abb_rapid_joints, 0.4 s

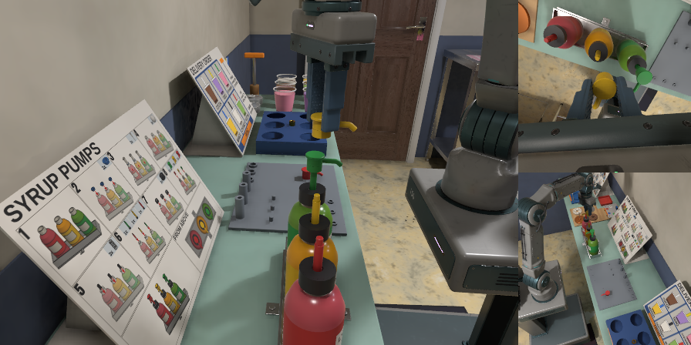R joints -48 15 -11 84 3 81 12, 436 331 1121, 0 -1 -100, 42 -91 1, 29. Torso joints 455. Camera 471 778 1265, 9 -89 -45, -100 -10 0
MoveAbsJ [-47.7,14.9,-10.8,84.0,3.4,80.8,11.7], vmax, fine, tool0;
g_MoveTo 28.7;
Set_torso [455.1];

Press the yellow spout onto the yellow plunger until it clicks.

MoveAbsJ [-48.3,17.0,-9.9,86.9,3.7,75.6,12.9], vmax, fine, tool0;
g_MoveTo 0.0;
